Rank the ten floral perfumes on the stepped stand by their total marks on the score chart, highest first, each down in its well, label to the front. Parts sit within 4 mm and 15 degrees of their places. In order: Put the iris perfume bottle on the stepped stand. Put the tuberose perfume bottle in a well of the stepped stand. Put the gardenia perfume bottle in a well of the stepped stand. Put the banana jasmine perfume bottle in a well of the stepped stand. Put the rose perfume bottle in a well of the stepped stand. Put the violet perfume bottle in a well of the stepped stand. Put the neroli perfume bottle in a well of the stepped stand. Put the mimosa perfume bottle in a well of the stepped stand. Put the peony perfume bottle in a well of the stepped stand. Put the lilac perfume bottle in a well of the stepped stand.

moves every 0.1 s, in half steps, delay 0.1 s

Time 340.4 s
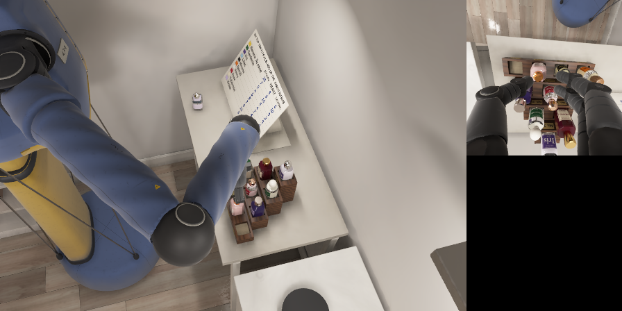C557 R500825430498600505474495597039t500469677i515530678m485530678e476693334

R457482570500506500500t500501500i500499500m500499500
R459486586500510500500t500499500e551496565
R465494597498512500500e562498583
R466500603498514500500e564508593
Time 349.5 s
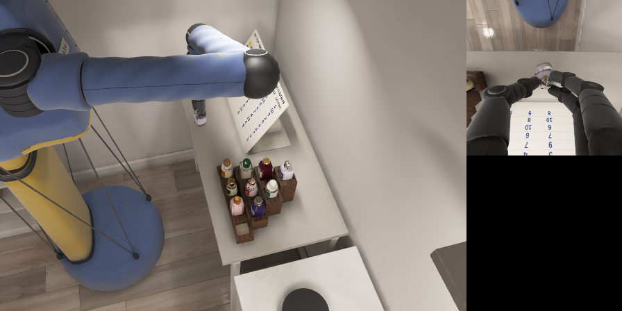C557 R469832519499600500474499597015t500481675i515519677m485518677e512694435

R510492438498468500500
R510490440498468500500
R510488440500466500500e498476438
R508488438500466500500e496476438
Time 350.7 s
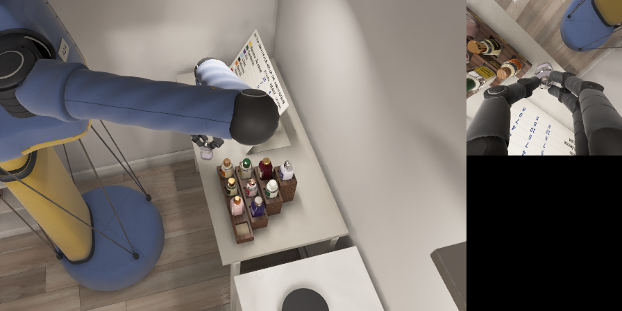C557 R478828474499600500416499554015t500481675i515519677m485518677e506682389

R521492416498478498500
R519496416498482498500
R520494414500484500500e453494398
R520496412500486500500e449490397
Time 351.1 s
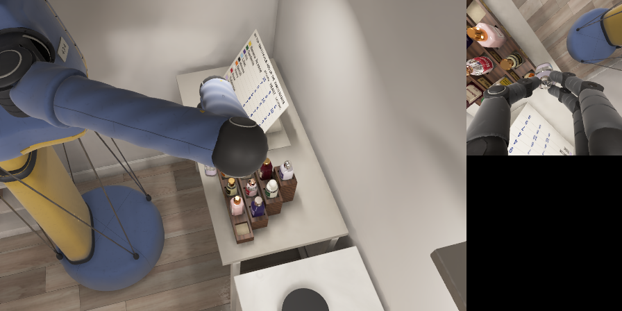C557 R483827455499600499409500541015t500481675i515519677m485518677e498680368

R522496411498486500500e448496401
R525494415498486498500e446498405
R523498415498486500500e445498414
R521496418500486500500e442494418
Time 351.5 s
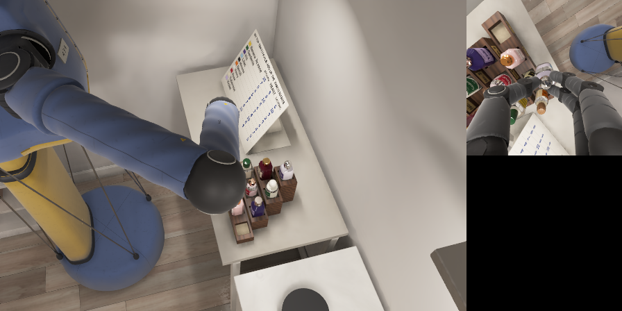C557 R488827436499600499405499531015t500481675i515519677m485518677e486679348

R519496420500488498500e435512413
R515496420498488498500e425540403
R517496418498488500500e417554400
R527496427500488500500e424556419
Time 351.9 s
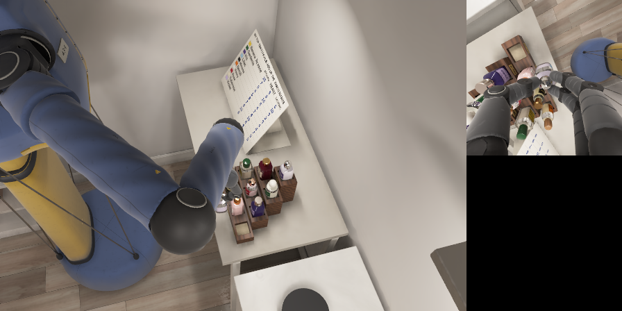C557 R492827418499600499402499522015t500481675i515519677m485518677e471685329

R535500442500490498500e442550443
R545504462498494498500e466544467
R551502480e493522493
R549506492e507510505
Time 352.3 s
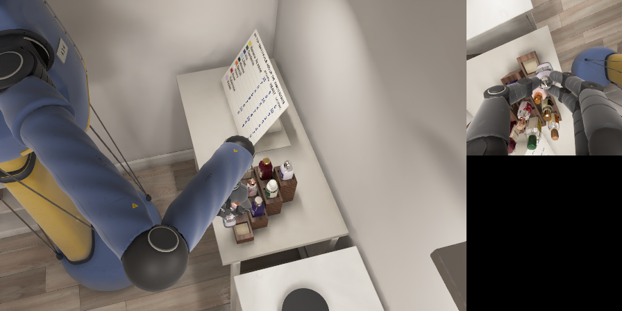C557 R501828408499600499401499517015t500481675i515519677m485518677e464693322

R544504499e510500511
R532510499
R520516499
R508520499
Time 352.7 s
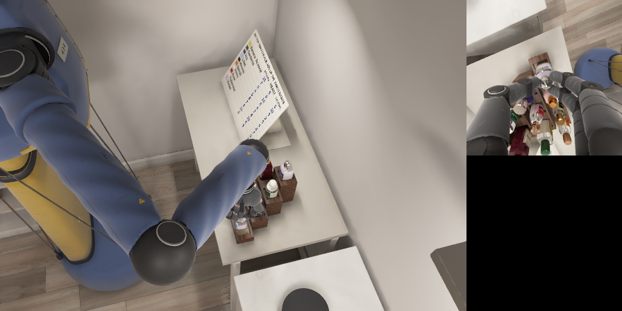C557 R509831408499600499401499517015t500481675i515519677m485518677e466694324

R502518500
R498512502
R498506502
R498502502500498500500
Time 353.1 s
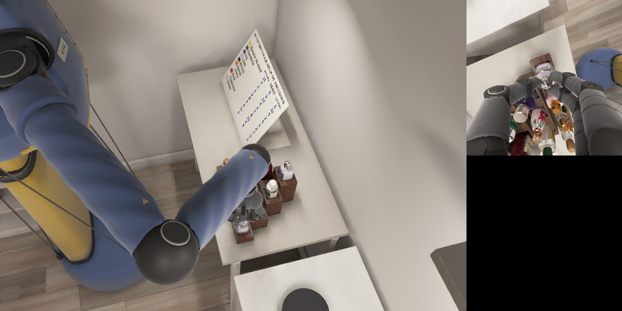C557 R510835408500600499401500517015t500481675i515519677m485518677e467695325

hold
hold
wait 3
R498494502
hold
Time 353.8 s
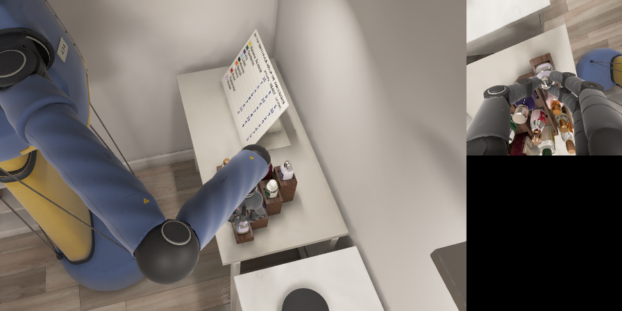C557 R510835408499600499401500516015t500481675i515519677m485518677e467696325

hold
hold
hold
R498496502502500500500
R498498502
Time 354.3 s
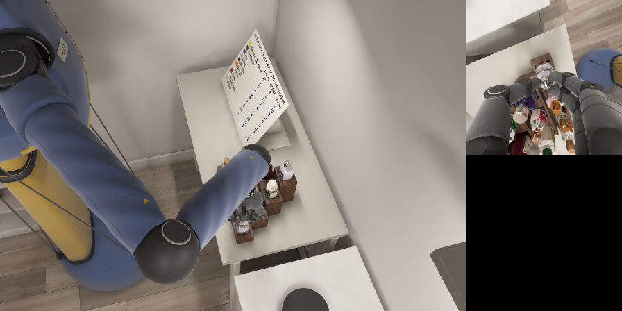C557 R510835408499600499401500516015t500481675i515519677m485518677e467696325

R498500502
R499502504
R498502502
R498502502
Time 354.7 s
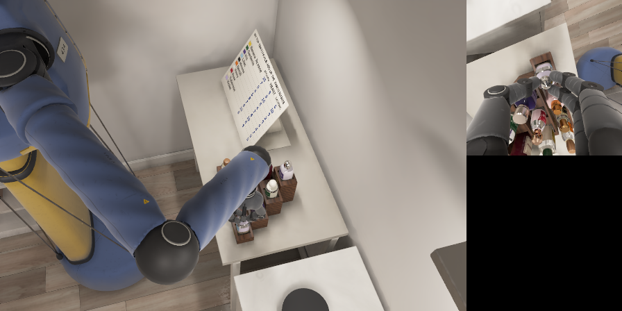C557 R510836408499600500401499516015t500481675i515519677m485518677e467696325

R498504500
R496504501
R496504501
R498504502
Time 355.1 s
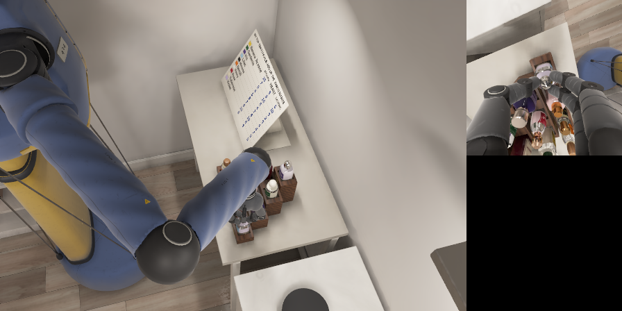C557 R510838408499600500401499516015t500481675i515519677m485518677e468697325

R498504502
R498502502
R498500502
R496500503
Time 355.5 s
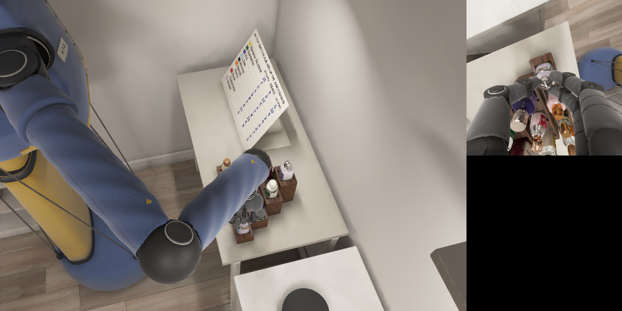C557 R511840408499600500401499516015t500481675i515519677m485518677e468698326

R496500503
R496500501
R498502500
R498496502
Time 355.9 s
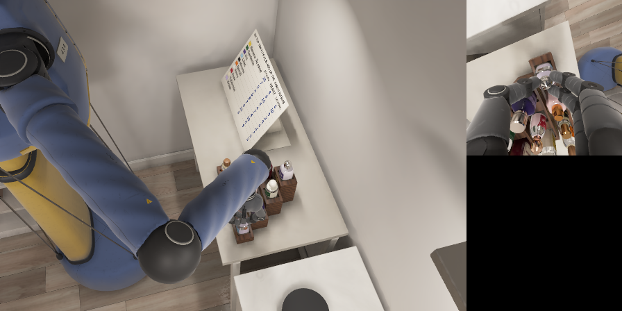C557 R511840408500600500401500516015t500481675i515519677m485518677e468698326

hold
hold
R496496501
hold
hold
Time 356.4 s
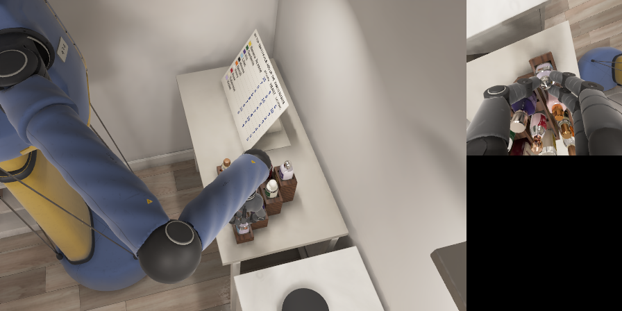C557 R510840408499600500401499516015t500481675i515519677m485518677e468698326

Rt500508497m500494498
Rt500503499i500497499m500498499
Rt500499500i500501500m500501500
Rt500498500i500502500m500502500
Rt500497500i500503500m500503500
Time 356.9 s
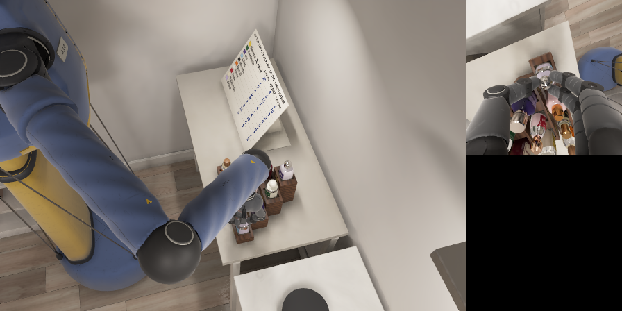C557 R510840408499600500401500516017t500479676i515520677m485519677e468698326

Rt500496500i500504500m500504500
Rt500494500i500506500m500507500
Ri500505501
hold
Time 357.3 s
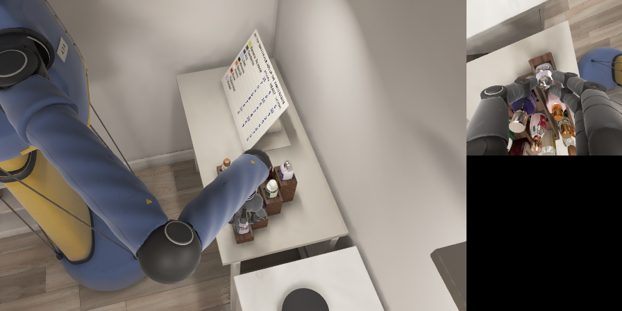C557 R510840408499600500401499516030t500473676i515525677m485525677e468698326

Rt500498501i500502501m500502501
hold
R498494500
R498490500
R498482502
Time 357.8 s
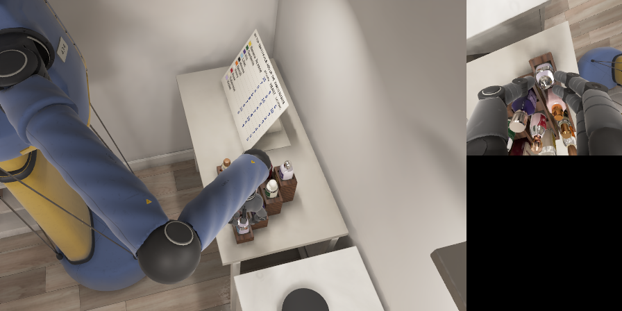C557 R510839408499600500401499516034t500471677i515527678m485527678e468698326

R498476502
R498466502
R496456503
R498446502
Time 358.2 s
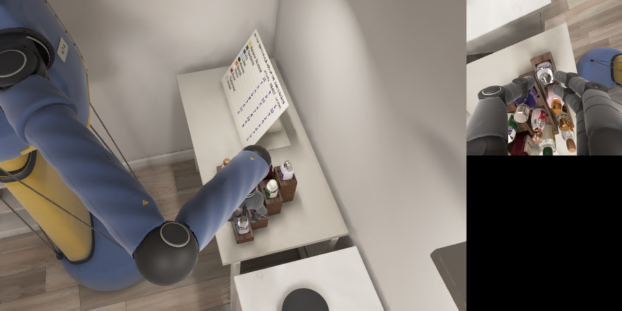C557 R510833408500600500401500516034t500471677i515527678m485527678e466695324

R498440500
R489434496
R476432490
R461434482
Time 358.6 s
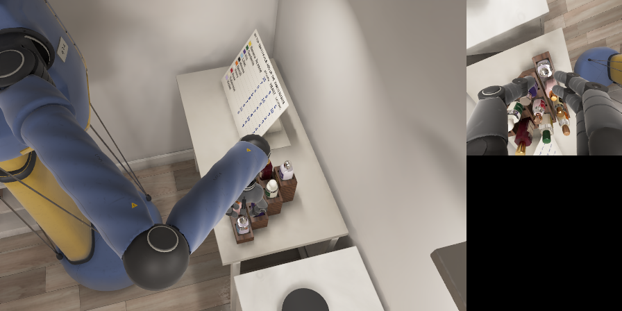C557 R508818406500600500401500516034t500471677i515527678m485527678e461691320

R443440473e447482460
R434444468e438482453
R432444466m500501500
R434448466
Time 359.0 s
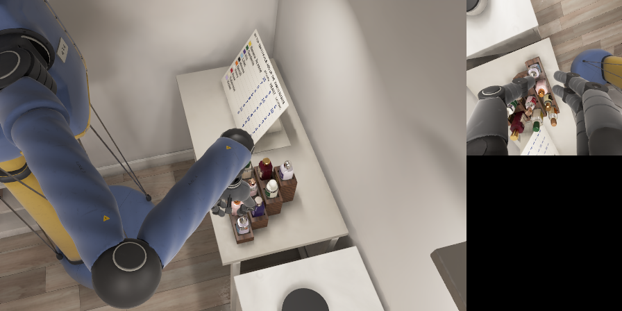C557 R496807400500600500401500516034t500471677i515527678m485527678e448688310

R438454467
R445458470
R449462476
R456466481
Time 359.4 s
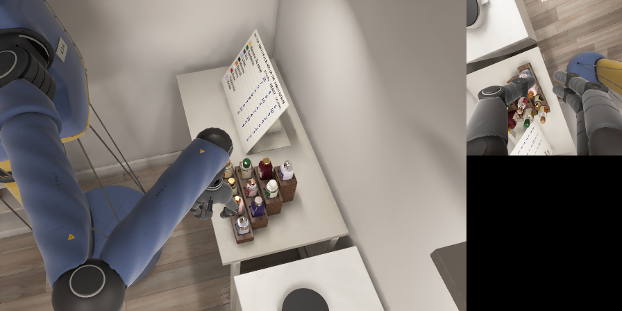C557 R484799394500600500401500516034t500471677i515527678m485528678e434690302

R461470484
R468476489
R474480492
R481488495
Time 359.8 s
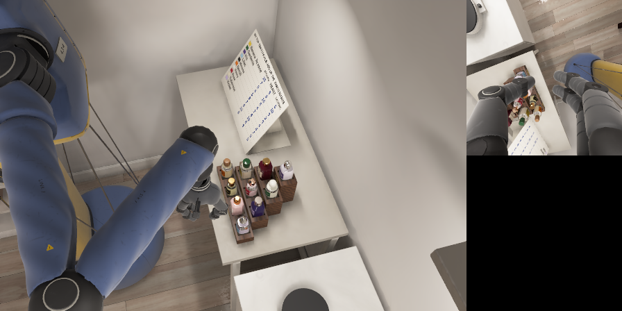C557 R478794390500600500401500516034t500471677i515527678m485528678e427691299

R485492496
hold
hold
hold
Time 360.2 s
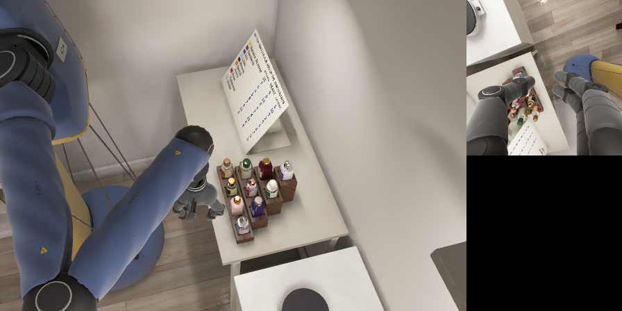C557 R476793390500600500401500516034t500471677i515527678m485528678e425691298

hold
hold
hold
hold
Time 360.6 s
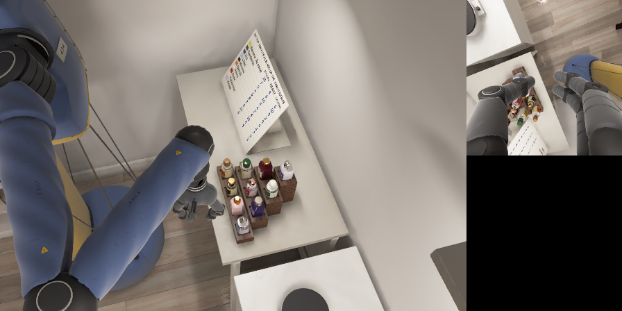C557 R476793390499600500401499516034t500471677i515527678m485528678e425691298

hold
hold
hold
hold
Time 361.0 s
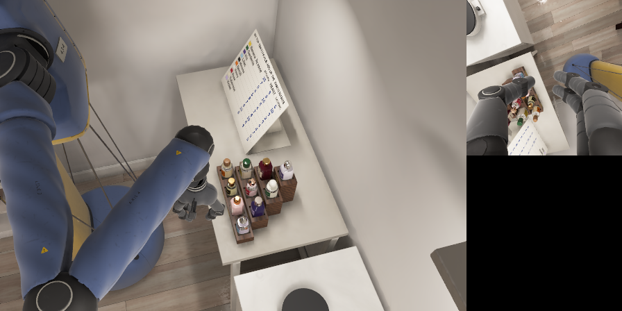C557 R476793390499600500401499516034t500471677i515527678m485528678e426691298

done
